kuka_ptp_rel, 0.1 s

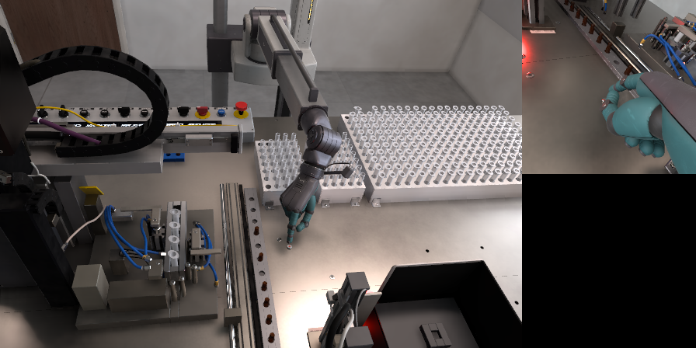R joints -3 93 290 154 62 -111, 940 -10 28, 23 16 -96, 58 -82 0, 0, tips 33 78 94, 29 110 115, 5 29 74, -8 26 68, -19 29 65. Torso joints 580. Camera 1540 -258 822, -70 14 -70, 12 99 8

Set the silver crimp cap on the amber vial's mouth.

PTP_REL {A1 0.30, A2 0.15, A3 1.5, A4 -0.18, A5 -0.67, A6 2.65}
